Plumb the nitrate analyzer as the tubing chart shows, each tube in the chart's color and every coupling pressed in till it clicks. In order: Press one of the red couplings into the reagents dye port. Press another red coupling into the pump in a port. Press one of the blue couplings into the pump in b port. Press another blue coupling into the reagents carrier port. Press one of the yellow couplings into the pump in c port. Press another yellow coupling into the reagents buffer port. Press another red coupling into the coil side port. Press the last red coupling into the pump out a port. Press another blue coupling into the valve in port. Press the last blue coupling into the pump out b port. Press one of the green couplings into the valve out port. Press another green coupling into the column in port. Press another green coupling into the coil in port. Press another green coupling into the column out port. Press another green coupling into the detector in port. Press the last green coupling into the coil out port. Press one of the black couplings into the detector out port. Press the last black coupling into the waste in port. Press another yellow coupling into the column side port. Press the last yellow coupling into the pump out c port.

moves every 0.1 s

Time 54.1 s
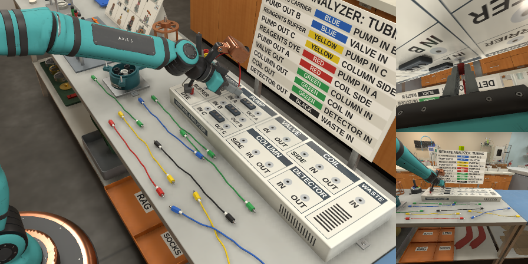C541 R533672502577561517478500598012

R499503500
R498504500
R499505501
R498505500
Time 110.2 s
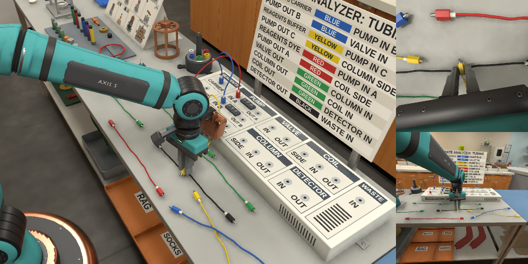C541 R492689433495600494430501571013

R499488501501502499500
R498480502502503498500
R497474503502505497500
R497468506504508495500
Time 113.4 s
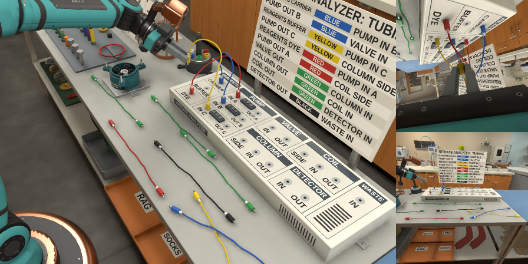C541 R495649513582546466538501592013

R535524509498501495500
R528532502499500497500
R519536498
R510534495500500499500
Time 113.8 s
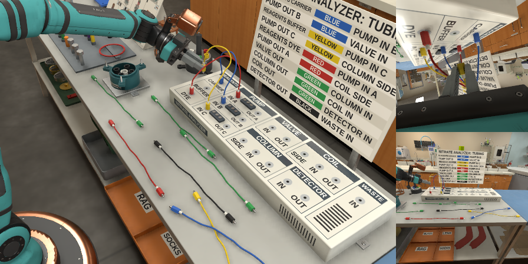C541 R506660515583542464539500592013

R505529495
R502522496
R501516497
R500508498
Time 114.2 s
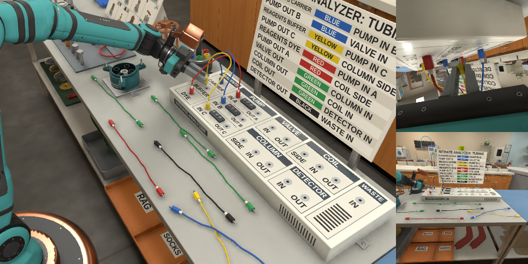C541 R507669514584541464539500592013

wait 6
R500498499
hold
hold
R500499499
hold
hold
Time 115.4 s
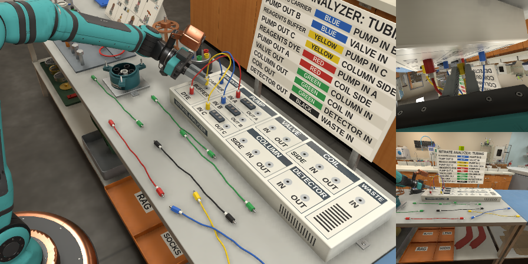C541 R507670514584542464539500592013

R500500498499500498500
R501500498498500496500
R501502499
R500504500
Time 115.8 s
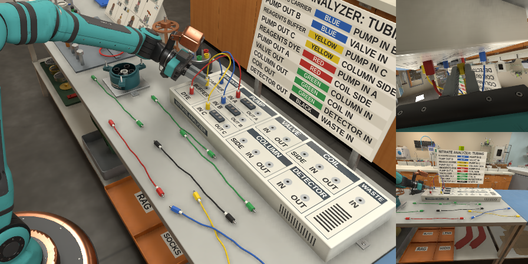C541 R508671514585538463539501592013

R499505499
R500504499
R500503499
R500503499
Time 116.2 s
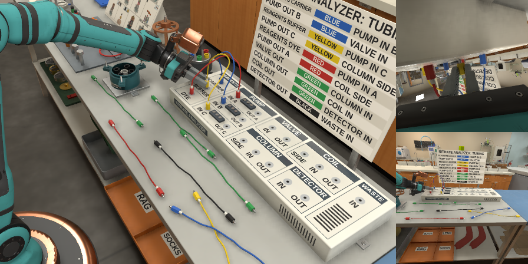C541 R508672514585538463539500592013

R500505499
R500505498
R500506498
R500507498
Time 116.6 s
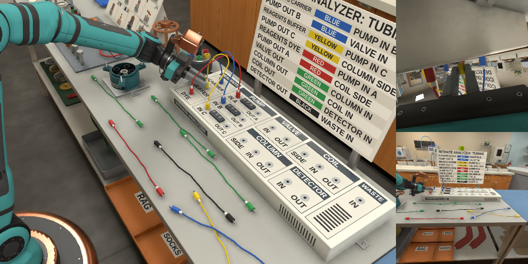C541 R508673514585537464539500592013

R501509497
R501508497
hold
hold
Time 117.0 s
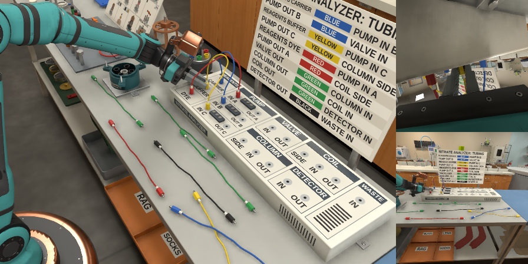C541 R508674514586537464539500592013

hold
R501505497
R501503497
R501501498
R501500498
R501499498
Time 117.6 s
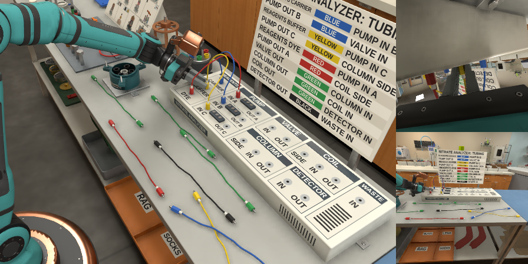C541 R508674514585538463539500592013

R501499497
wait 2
R501498497
R501497498
hold
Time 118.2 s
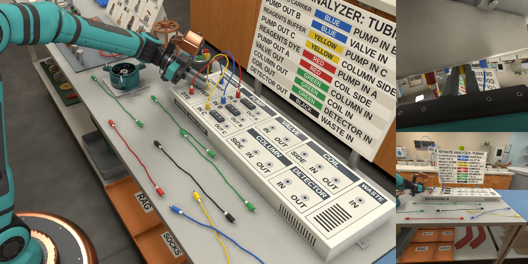C541 R508674514585538464539500592013

hold
R501497497500500499514
R500498497500500499506
hold
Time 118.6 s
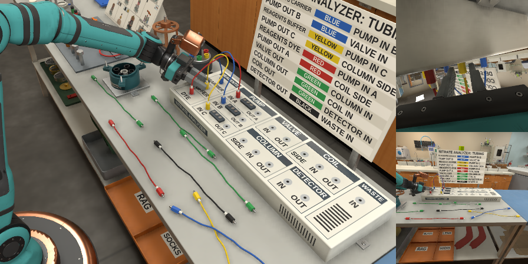C541 R508674513585538464539500592024

hold
hold
hold
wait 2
R498497500500500500505
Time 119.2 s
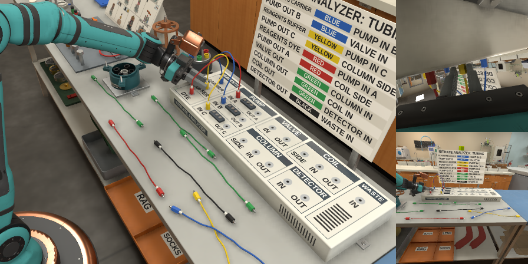C541 R508674513585538463539500592019

R495495501
R491492503
R488489504500500500497
R487488505
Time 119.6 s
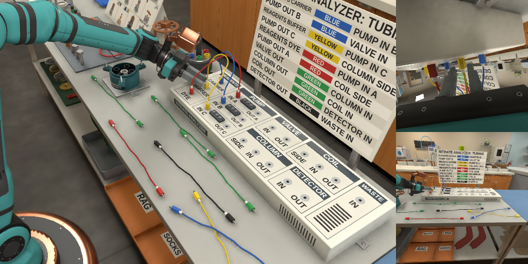C541 R505671515585538464539500592021

R487488505
R489490504
R492492503
R495495501
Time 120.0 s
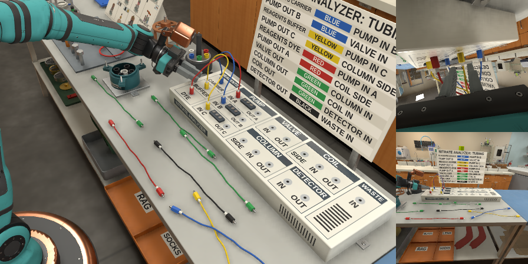C541 R501668517585538463539500592021

R498497499
hold
hold
hold
R495497502501500501505
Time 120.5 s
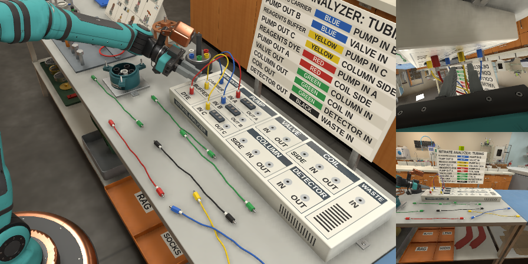C541 R501668517585538463539500592021

R490494505502499503500
R482489510503498506500
R478485512503497509497
R473483509505496512500
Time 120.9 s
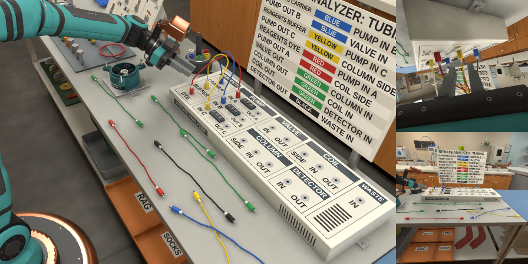C541 R494665521582546467537501593023

R472483501506494515500
R472485490506492517500
R472488482506491518500
R472489478506490518500
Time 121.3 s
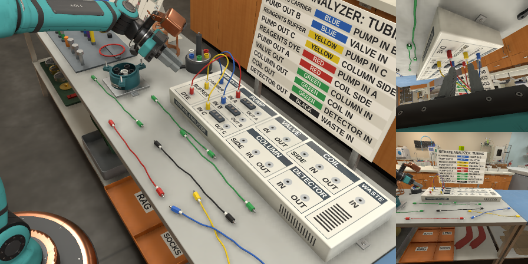C541 R484660517573564478528501596023

R471490477505489518500
R471492476504487517500
R471494474504487517500
R472496472503486517500
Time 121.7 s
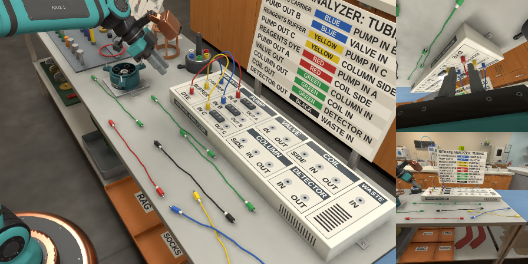C541 R474657508560580493512500599023

R473497470501486517500
R475498470499486516500
R477498470498486515500
R481499470497485514500
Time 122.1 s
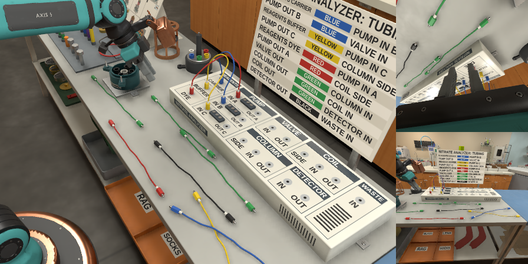C541 R465657497543590501494502600023

R485500471496484514500
R488500472495484513500
R490500473495483512500
R492501472495483511500
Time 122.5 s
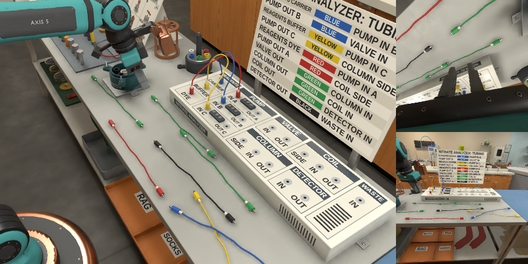C541 R461657487528596503472505596023

R494502472495482511500
R496503472494482510500
R498503472494482509500
R499502471494482509500
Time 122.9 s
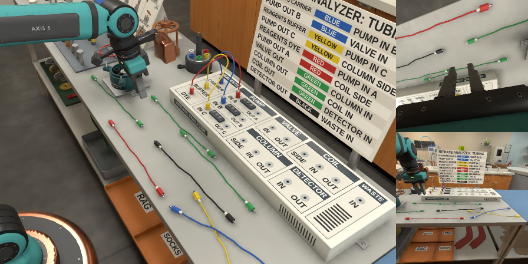C541 R460658477515599502450506586023

R500502472495483509500
R500501481497488506500
R500500490
hold
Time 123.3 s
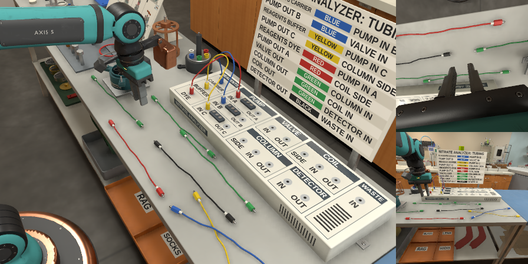C541 R460659471508600500438505579023

hold
hold
R500500490498493503500
R502502480496487506500
R503503473495482507500
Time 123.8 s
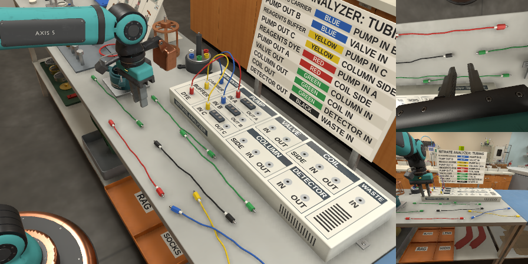C541 R460659468505600498433505574023

R504504471494481507500
R504504471494481507500
R504504470494481507500
R504504470494481507500
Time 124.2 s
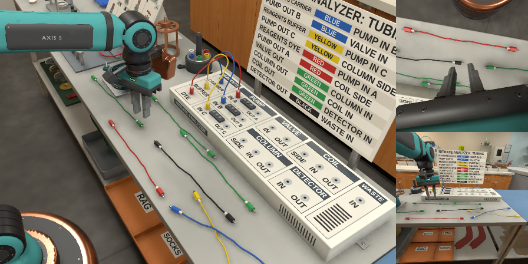C541 R462661457498600492417503555023

R503504469494480506500
R505505470494480505500
R507505470493480504500
R508506471493481503500
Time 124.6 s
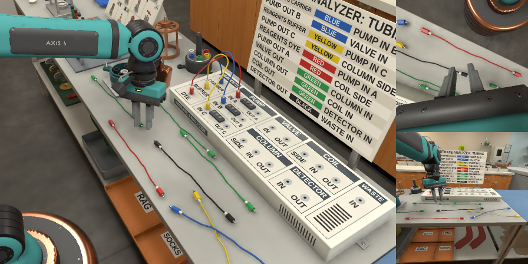C541 R464663446494598483405500532023

R508506471493481502500
R508507472492480501500
R508508473492480500500
R507509474492480499500
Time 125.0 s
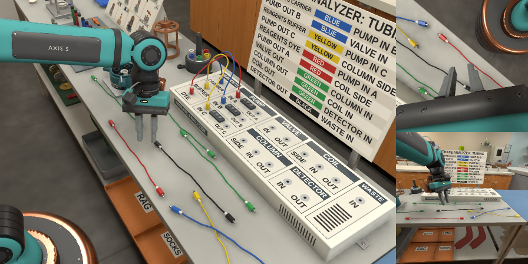C541 R468666436497596473400499507023

R507508475492480499500
R507509476492480498500
R508510476492481498500
R508512476492481498500
